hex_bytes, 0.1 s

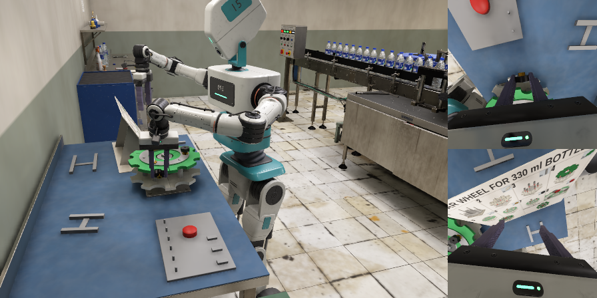R -387 441 1684, 0 100 0, 15 0 99, 98. L -229 549 1135, -9 98 20, -98 -4 -21, 35. Base. Camera 699, 0 37 93, 100 -1 0

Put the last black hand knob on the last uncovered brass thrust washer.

8008008008008008003BB70181E7DB7E86477CAFF7800800800
